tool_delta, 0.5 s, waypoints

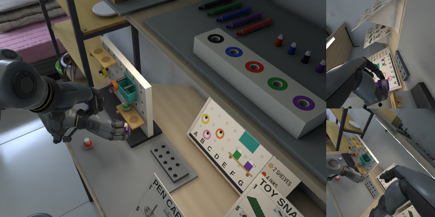R -191 487 426, 0 100 0, 56 0 83, 96, tips 17 -13 122, 29 105 124, 6 107 125, -13 40 67. L -137 784 642, 68 53 51, -69 20 70, 12, tips 16 -27 123, 25 -67 125, 6 -45 64, -14 -42 57. Camera 921, 0 73 69, 100 0 0

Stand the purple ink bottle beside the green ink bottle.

R500500500t500500500i501502499r500500500 L456533541488495491488t502488497i499511497m500500500r500500500
